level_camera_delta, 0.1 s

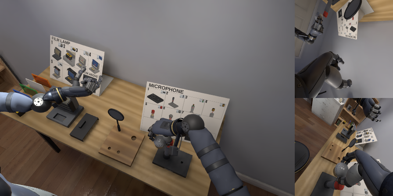R 58 726 347, 1 100 0, -86 1 50, 44, tips 15 13 124, 24 72 125, 6 72 125, -10 42 56, -22 42 51. L -228 555 565, 39 -31 87, -89 -36 27, 39, tips 16 -10 124, 15 -84 125, 6 -43 74, -10 -40 66, -22 -40 59. Camera 1776, 1 78 62, 100 -1 0

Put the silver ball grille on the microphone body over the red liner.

R534494514500481500485t502528494i498486496m500486495r500500500l501500501 L500500500500500500499t500500500i500500500m500500500r500500500l500500500
